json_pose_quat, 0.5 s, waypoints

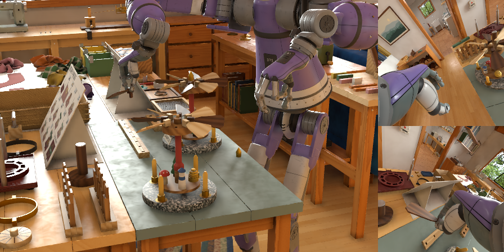R 463 -268 265, 3 -2 -100, 2 -100 2, 0, tips 15 37 124, 17 57 125, 7 45 63, -10 43 56. L 517 324 326, 1 -1 -100, -94 34 -2, 44, tips 15 -17 124, 23 -76 125, 7 -76 125, -10 -40 66. Base. Camera 1581 1000 701, -70 -63 -32, -67 75 -2
{"right": {"position": [0.463, -0.268, 0.265], "rotation": [0.011, 1.000, 0.009, 0.014], "gripper": 0.000, "thumb": [0.015, 0.037, 0.124], "index": [0.017, 0.057, 0.125], "middle": [0.007, 0.045, 0.063], "ring": [-0.010, 0.043, 0.056]}, "left": {"position": [0.517, 0.324, 0.326], "rotation": [0.002, -0.575, 0.818, -0.010], "gripper": 0.044, "thumb": [0.015, -0.017, 0.124], "index": [0.023, -0.076, 0.125], "middle": [0.007, -0.076, 0.125], "ring": [-0.010, -0.040, 0.066]}, "base": [0.000, 0.000, 0.000]}

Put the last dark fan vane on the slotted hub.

{"right": {"position": [0.541, -0.085, 0.314], "rotation": [0.010, 0.980, 0.197, 0.027], "thumb": [0.019, 0.062, 0.112], "index": [0.021, 0.031, 0.113], "middle": [0.007, 0.045, 0.062]}, "left": {"position": [0.517, 0.324, 0.327], "rotation": [0.002, -0.574, 0.818, -0.010], "ring": [-0.010, -0.040, 0.065]}}
